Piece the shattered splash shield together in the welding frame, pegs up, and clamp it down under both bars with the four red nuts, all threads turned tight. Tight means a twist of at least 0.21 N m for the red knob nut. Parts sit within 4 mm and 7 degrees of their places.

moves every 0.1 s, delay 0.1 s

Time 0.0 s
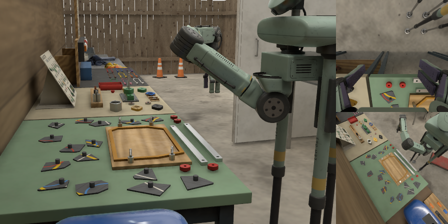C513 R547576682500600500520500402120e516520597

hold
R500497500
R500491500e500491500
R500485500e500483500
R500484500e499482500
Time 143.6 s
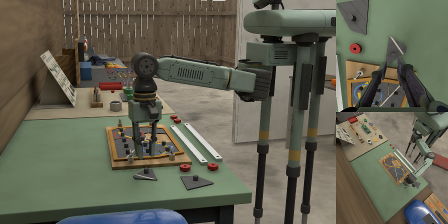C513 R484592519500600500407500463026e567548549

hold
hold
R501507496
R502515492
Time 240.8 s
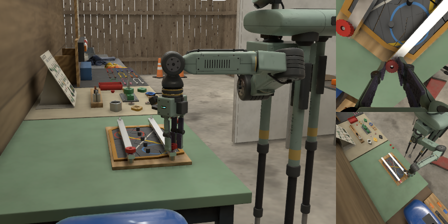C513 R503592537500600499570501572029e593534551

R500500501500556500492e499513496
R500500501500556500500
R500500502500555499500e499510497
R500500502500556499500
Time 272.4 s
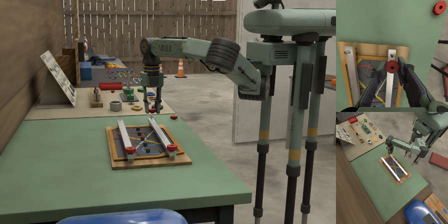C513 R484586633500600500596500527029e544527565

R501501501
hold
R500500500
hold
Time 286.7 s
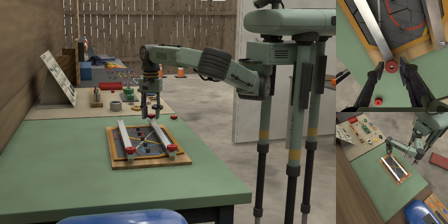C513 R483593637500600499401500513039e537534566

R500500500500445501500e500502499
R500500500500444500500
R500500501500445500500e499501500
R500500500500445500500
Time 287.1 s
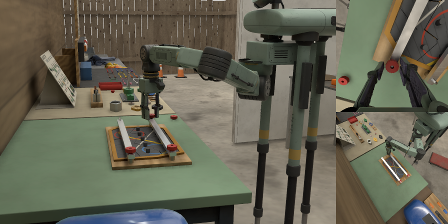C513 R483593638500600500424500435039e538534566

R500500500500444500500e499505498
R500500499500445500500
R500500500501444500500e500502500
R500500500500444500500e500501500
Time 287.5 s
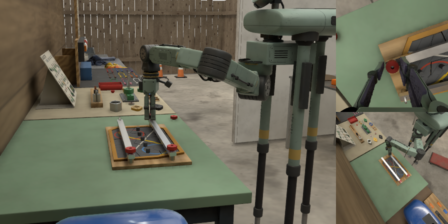C513 R483593637500600500497499400039e537534566

R500500500500444500500e500499500
R500500500500445500500e499501500
R500500500500444500500
R499500500500445500500e499502500
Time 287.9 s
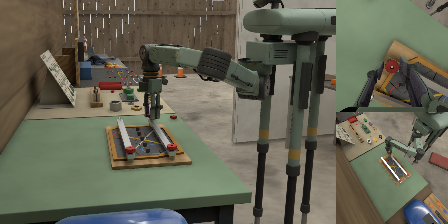C513 R483593638500600500573500432039e537535566

R500500500500444500500
R500500500500444501500
R500500500500449501500
R500500500500469500500
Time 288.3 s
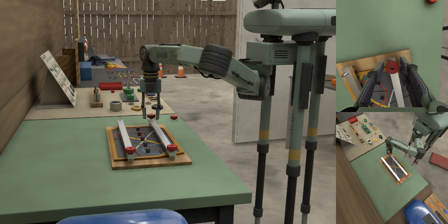C513 R483593638500600500600500509039e538532566

R500500500500488500500
hold
hold
R500500500500512500483
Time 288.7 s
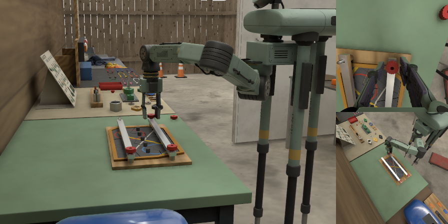C513 R483593638500600500596501528039e539529567

R500500500500526499500e497508498
R500500500500540499500
R500500500500550500500
R500500500500555500500e494520496
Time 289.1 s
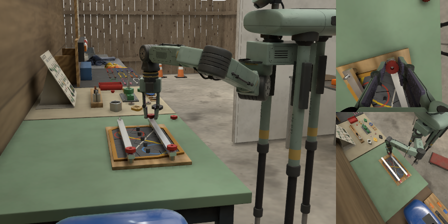C513 R483593638500600500598500482029e538533566

R499500500500556500500
R499500500500555500500e494518498
R499500500500556500492e495516498
R499500500500556500500
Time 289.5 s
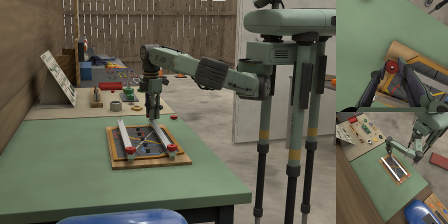C513 R483593638500600500553500415028e535542565

R499500500500556500500e495515500
R498500501500555500500e499500501
R498501501500556500500e501496500
R498501501500554500500
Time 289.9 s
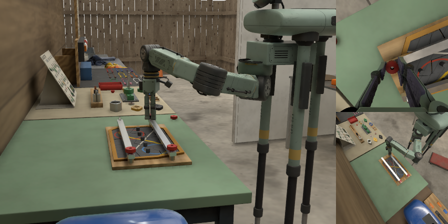C513 R483593637500600500471500404028e534546564

R498501501500555500500e500499500
R498501501501556500500e501495501
R498501502501555500500
R499501502501555500500e500500500
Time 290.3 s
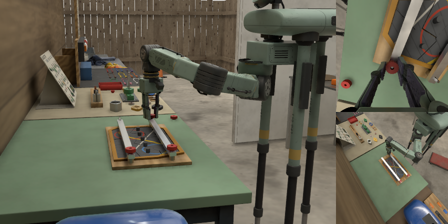C513 R483593637500600499409500458028e534546564

R499501502501556500500e501497500
R499501502500556500500e498503501
R499501502501556500500e500498501
R499501502501556499500e499500501
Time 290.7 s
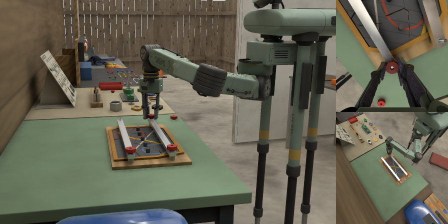C513 R483593637500600499408500540028e534547564

R500501502500555499500e496508501
R500501502500556500500e499499501
R500501502500556499500e499497501
R500501502500556499500e497505501
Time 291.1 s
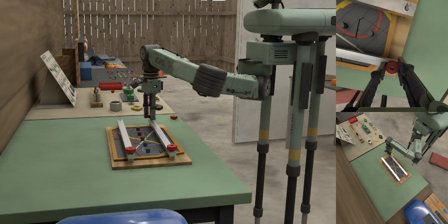C513 R483593637499600500468500595028e534547564

R500501502500557500500e500497501
R501501502500555500500e500497501
R501501501500552500500
R501501501500532500500
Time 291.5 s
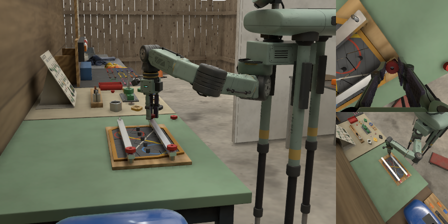C513 R483593637500600500549500587028e534547564

hold
hold
hold
R501501501500488500514e501493501
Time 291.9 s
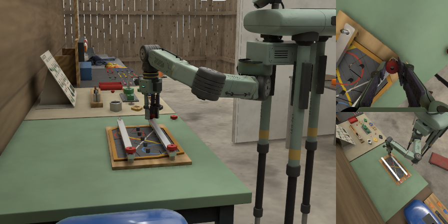C513 R483593637500600500565500576028e533550564

R501501501500475500511
R501501501500460500500e503487501
R501501501500449500500
R501501501500445500500e505483501
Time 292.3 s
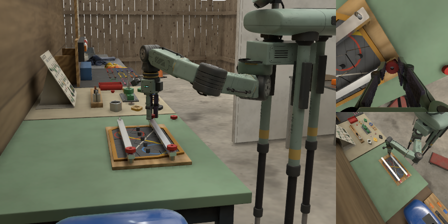C513 R483593637499600500525500597028e534547564

R501501501500444500500
R501500501500443500500e506480503
R500500500500443500500
R500500500500445500500e506480503
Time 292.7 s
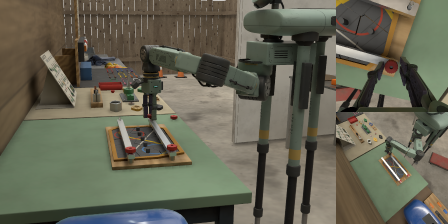C513 R483593638500600500445500583039e536539565

R500499500501444500500e504488502
R500499500500444500500e501497500
R500500500500444500500e499504499
R500500500500444500500e499504499
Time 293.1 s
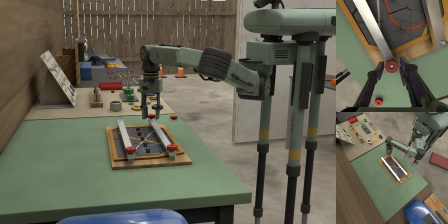C513 R483593638500600500401500514039e538534566

R500501500500445500500
R500500500500444500500e500500500
R500500500500443500500
R500500500500444500500e499503499
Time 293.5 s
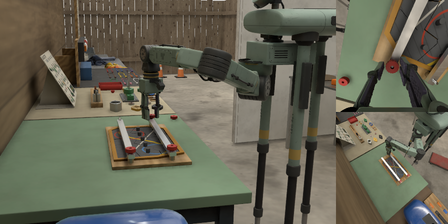C513 R483593638500600500423500436039e538535566

R500500500500444500500
R500500501500446500500e499502500
R500500500500445500500
R499500500500445500500e501499500
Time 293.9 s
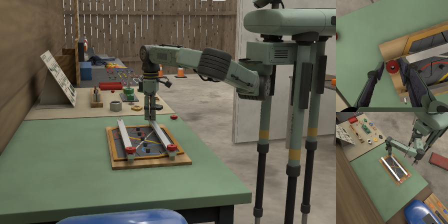C513 R483593638500600500498500400039e537535566

R500500500500445500500e500502499
R500500500500444500500
R500500500500444500500e500502499
R500500500500444500500
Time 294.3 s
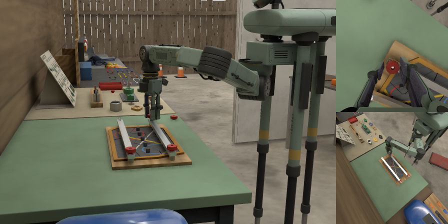C513 R483593638500600500573500431039e538533566

R500500500500444500500e499503499
R500500499500444500500
R500500500500448500500
R500500500499467500500
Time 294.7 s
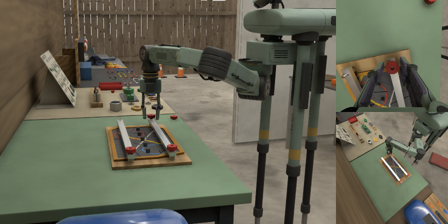C513 R483593638500600500600500509039e538534566

hold
R500500500500499500500
hold
R500500500500502500483
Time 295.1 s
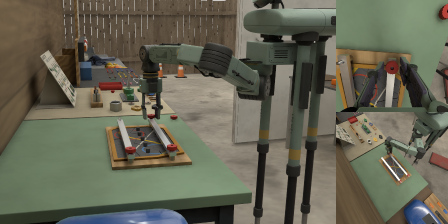C513 R483593638500600500596500527039e538531567

R500500500500512500500
R500500500500524500500
R500501500500539500500
R500501500500550500500e495519496
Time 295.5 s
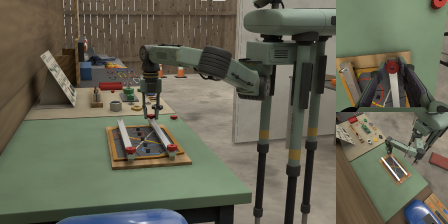C513 R483593638500600500600500501029e538533566

R500501500500554500500
R500501500500556500500e494519498
R499501500500557500490
R499501500500556500500e495517499
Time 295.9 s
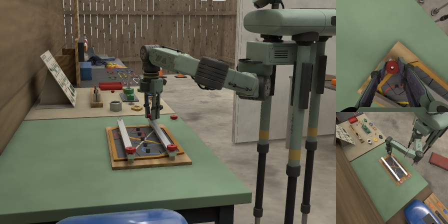C513 R483593638500600500570500428029e535542565

R499501500500557500500
R499501500500555499500e498504500
R499501500500556500500e500496501
R498501501500555500500
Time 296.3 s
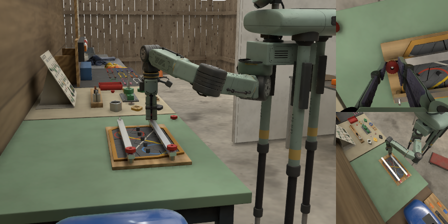C513 R483593637500600500492500400028e534547564

R498501501500556500500e500499500
R498501501500555500500e502493500
R498501501500556500500
R498501501501555500500e499503500
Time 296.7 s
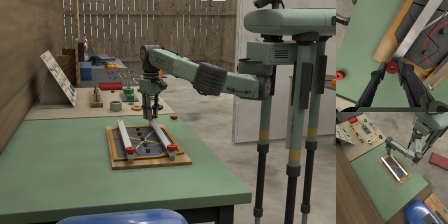C513 R483593637500600499420500440028e534546564

R499501502501555500500e501496500
R499501502501556500500
R499501502501555500500e500501500
R499501502501556500500e501495501
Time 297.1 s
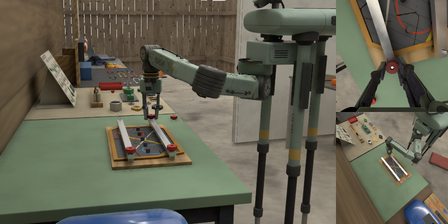C513 R483593637500600499402500520028e533548564

R499501502501555500500
R499501502501556500500e500498501
R500501502500557500500e501496500
R500501502500556500500e498503501
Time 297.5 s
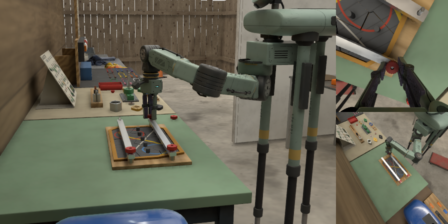C513 R483593637500600500449500586028e534547564

R500501502500555499500e500496501
R500501502500555499500e499498501
R500501502500556499500e496508501
R501501502500551499500
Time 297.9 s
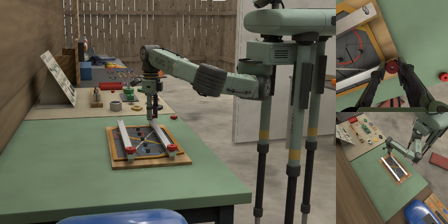C513 R483593637499600500530500595028e534547564

R501501501500533500500
hold
hold
R501501501500500500500
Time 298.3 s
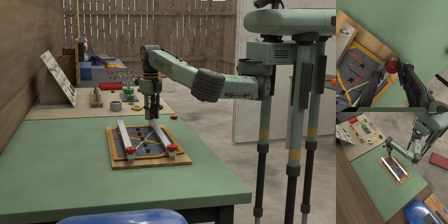C513 R483593637500600500565500576028e533551564

R500500500
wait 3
R500500500500488500514
R501501501500474500511
R501501501500460500500e503489500
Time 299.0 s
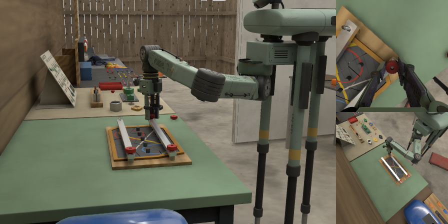C513 R483593637500600500555500584032e533551564

R501501500500450500500
R500501499500446500500e505484500
R500501500501444500500
R500501500501445500500e506483501
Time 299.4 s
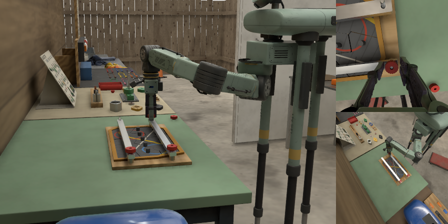C513 R483593637500600499483500598040e534545564

R501501500500445500500
R501501500500444500500e506481503
R500501501501445500500
R500501501501445500500
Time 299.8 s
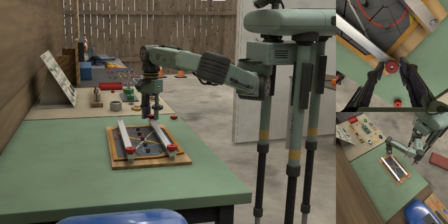C513 R483593637500600499415500553040e537538565

R500500500500445500500e501496501
R500499500500445500500
R500500500500444500500e499503499
R500500500500445500500
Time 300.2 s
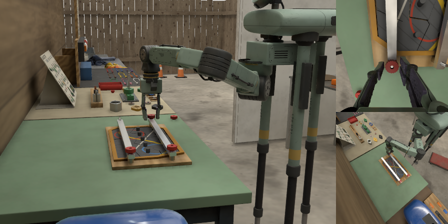C513 R483593638500600500404500471040e538534566

R500500500500445500500e499502500
R501500500500445500500
R500501500500445500500e500501500
R500501500500443500500e499502500
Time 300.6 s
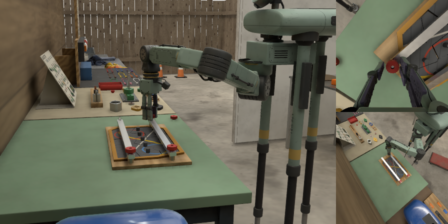C513 R483593638500600500456500410040e538534566

R500501500500444500500e500500500
R500501500500444500500e500502499
R500501500500443500500
R500501500500445500500e500502499
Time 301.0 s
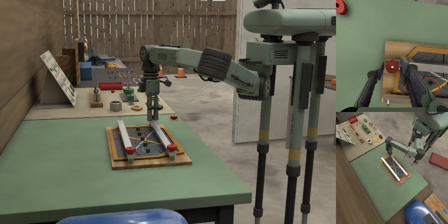C513 R483593637500600500539500408040e537535566

R500501500500444500500
R500500501501443501500e500503499
R500500500501445501500e501503498
R500501500500445500500
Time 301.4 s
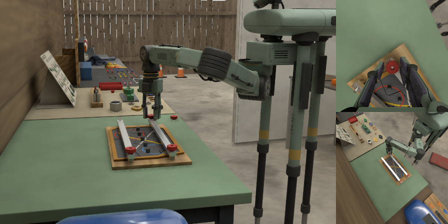C513 R483593638500600500595500468040e537534566

R500501500500449500500
R500499500500468500500
R500499499500488500500
hold
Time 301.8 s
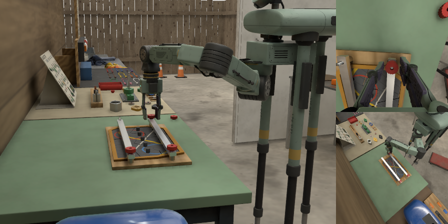C513 R483593638500600500596500527040e539531567

hold
R500500500500513500477e500502499
R500500500500527500500
R500500500500541500500
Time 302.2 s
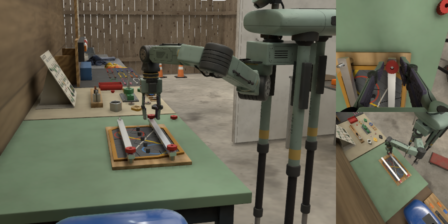C513 R483593637500600500599500515038e539531566

R500501501500551500500e494518496
R499501500500556500500
R499501500500557500500e494518498
R499501500500556500500
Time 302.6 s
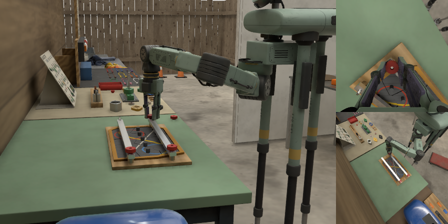C513 R483593638500600500582500442029e536539565

R499501500500557500500
R499501500500557500500e494517500
R498501501500557500500
R498501501500556500500e499502500
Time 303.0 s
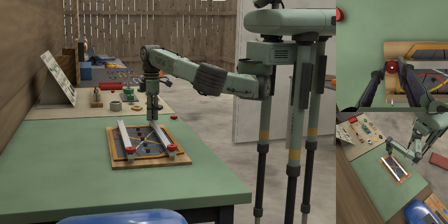C513 R483593637500600500509500400028e534547564

R498501501500557500500e500496501
R498501501500558500500e498503501
R498501501500558500500e500499500
R499501502500558500500e500498500
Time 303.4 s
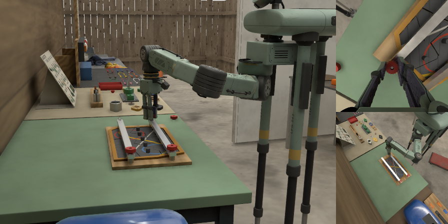C513 R483593637500600500431500428028e534548564

R499501502500557500500e498505500
R499501502500558500500e500497501
R499501502500557500500e500496501
R499501502500557500500e498505500
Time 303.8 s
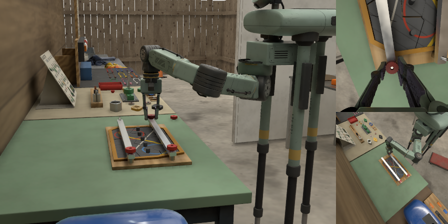C513 R483593637500600499400500506028e534547564

R500502502500557499500e500498500
R500502502500551499500e500496501
R500502502501542499500
R501502502501533499500
